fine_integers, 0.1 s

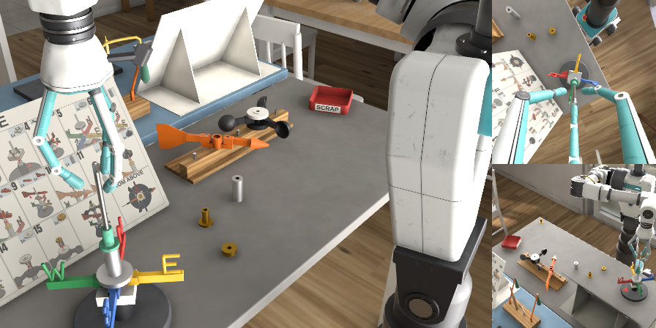R 435 216 1030, 0 0 -100, -34 94 0, 36, tips 0 -25 199, 21 12 200, -21 12 200. Base. Camera -71 625 1462, 45 -70 -55, -84 -54 0
43490,21582,103000,5342,-30948,3,3605,0,-2450,19942,2124,1229,19964,-2091,1225,19984,0,0,0

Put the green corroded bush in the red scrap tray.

43391,21613,96515,5366,-30959,-33,3616,0,-2445,19945,2112,1232,19970,-2095,1224,19990,4,-4,0
